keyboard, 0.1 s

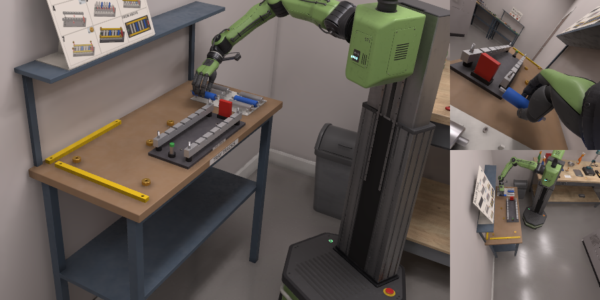R -36 902 2062, -13 96 -24, -47 -27 -84, 23, tips 15 27 124, 21 65 125, 4 65 125, -12 64 122. Base. Camera 964, 2 49 87, 100 -5 0

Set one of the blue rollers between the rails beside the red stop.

> a4 r4 s3 x15
